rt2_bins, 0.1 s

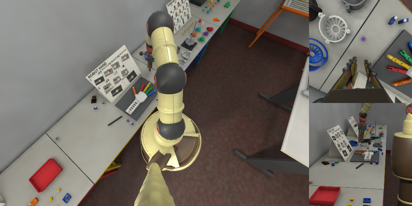R 532 -414 89, 6 6 -100, -66 75 0, 25. Camera 15 139 974, 26 -31 -91, -77 -64 0

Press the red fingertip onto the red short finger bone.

0 143 124 128 128 127 120 197
